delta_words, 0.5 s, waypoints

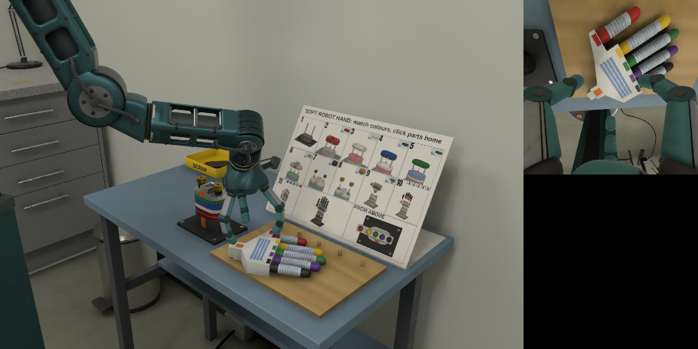R -27 500 927, 10 99 -3, 25 -5 -97, 91, tips 0 -53 152, 47 27 152, -46 27 152. Base. Camera 590, 0 38 93, 100 1 0

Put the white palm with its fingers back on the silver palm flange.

R right 12 down 50 near 3 ccw 1 open 1t500499500i500500500m499500500
